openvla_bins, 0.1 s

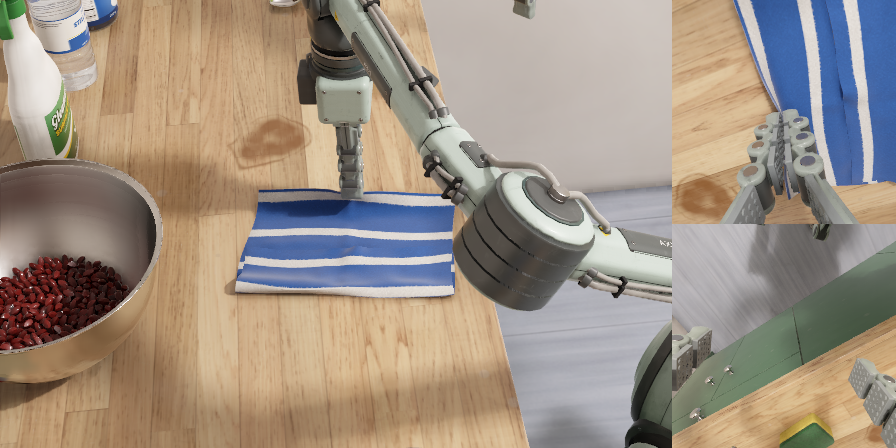R 251 -269 1283, 6 72 69, -65 55 -52, 116. L 17 -47 1221, 6 71 70, -7 70 -71, 1. Camera 1771, -6 -72 -69

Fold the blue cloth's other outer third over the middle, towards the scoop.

128 128 128 128 128 128 255 128 128 127 128 128 128 2
